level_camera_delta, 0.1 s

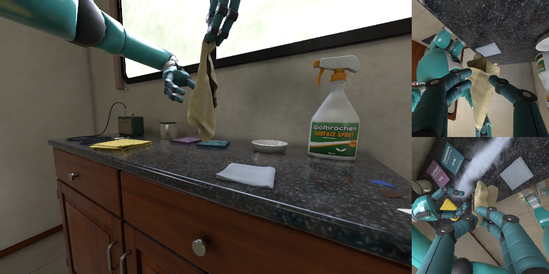R 18 -167 370, -25 94 23, 37 31 -88, 0, tips 0 -5 143, 12 0 145, -12 1 146. L -49 -53 460, 40 59 -70, 87 0 49, 30, tips 0 24 145, 12 -23 147, -12 -23 146. Head 33 8. Camera 940, 0 14 99, 100 0 0

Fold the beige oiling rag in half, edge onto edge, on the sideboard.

R500500500t500522486i500482490m500479487 L500500500500500500499t500500500i500500500m500500500
